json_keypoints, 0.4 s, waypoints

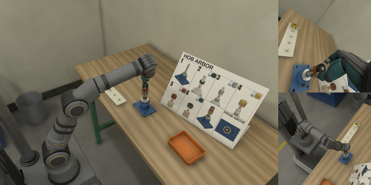R 537 17 163, 1 -1 -100, 67 74 0, 15, tips 14 20 104, 13 57 105, 5 38 53. Base. Camera 60 -607 781, 44 62 -65, 82 -57 1
{"arm": {"points": [535.7, 18.3, 282.5, 525.0, 3.8, 162.6, 548.2, 29.7, 162.5], "thumb": [14.0, 20.3, 104.3], "index": [12.8, 57.3, 104.9], "middle": [5.2, 37.9, 52.6]}, "base": [0.0, 0.0, 0.000]}

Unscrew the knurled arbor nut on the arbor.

{"arm": {"points": [535.9, 18.3, 284.2, 529.8, 9.4, 164.2, 542.9, 25.1, 164.1], "thumb": [13.1, 30.3, 102.0], "index": [14.0, 48.4, 102.7], "middle": [5.2, 38.0, 52.5]}}
